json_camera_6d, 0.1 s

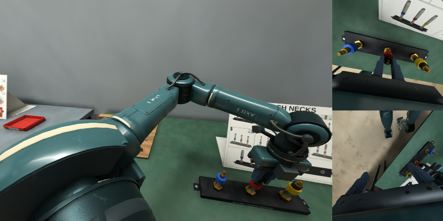R 326 156 30, 0 85 53, -64 -40 65, 110. L 297 214 359, 0 84 54, 99 7 -12, 20. Base. Head 50 32. Camera 489, 0 -85 -53
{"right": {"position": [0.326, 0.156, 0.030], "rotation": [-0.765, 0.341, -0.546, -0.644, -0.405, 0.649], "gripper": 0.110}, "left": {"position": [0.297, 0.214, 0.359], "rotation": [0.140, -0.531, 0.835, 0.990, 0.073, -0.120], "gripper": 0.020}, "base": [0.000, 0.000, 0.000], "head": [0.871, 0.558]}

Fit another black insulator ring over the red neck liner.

{"right": {"position": [0.326, 0.156, 0.030], "rotation": [-0.765, 0.341, -0.546, -0.644, -0.405, 0.649], "gripper": 0.110}, "left": {"position": [0.297, 0.219, 0.362], "rotation": [0.141, -0.531, 0.835, 0.990, 0.072, -0.121], "gripper": 0.009}, "base": [0.000, 0.000, 0.000], "head": [0.870, 0.558]}
